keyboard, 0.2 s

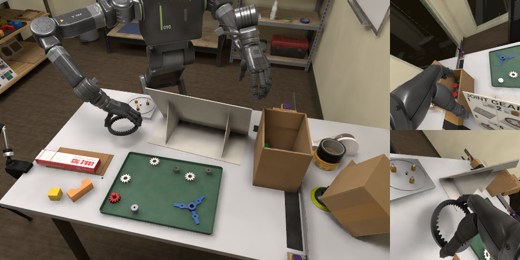R -291 780 892, 1 100 -1, 97 0 24, 96, tips 15 -25 117, 22 114 120, 4 115 121, -13 112 119, -28 105 102. L 193 519 791, 0 100 0, -36 0 93, 96, tips 15 12 123, 21 -106 124, 4 -106 125, -13 -107 122, -28 -104 102. Base. Camera 871, 1 67 74, 100 -2 0

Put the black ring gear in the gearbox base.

R> a7 w52 q14 thumb 0 -1 -1
